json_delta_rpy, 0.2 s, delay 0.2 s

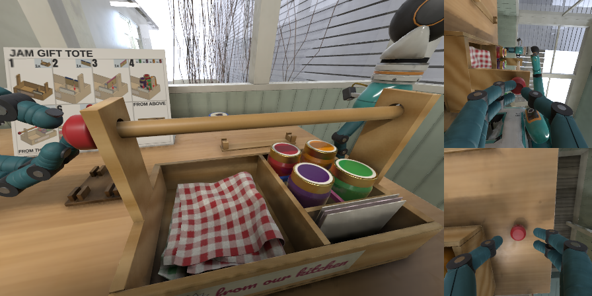R 421 -352 53, 0 0 -100, -1 -100 0, 50, tips 0 -34 145, 12 33 147, -12 33 146. L 341 114 175, 0 -100 -1, 0 -1 100, 8, tips 0 13 145, 12 -11 147, -12 -12 147. Base. Head -10 30. Camera 197 -16 229, 85 -15 -50, -17 -99 0

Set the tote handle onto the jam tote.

{"left": {"grip": 0.00, "thumb": {"thumb_x": 0.0, "thumb_y": -3.9, "thumb_z": 0.0}, "index": {"index_x": 0.0, "index_y": 0.9, "index_z": 0.0}, "middle": {"middle_x": 0.0, "middle_y": 2.3, "middle_z": 0.0}}}
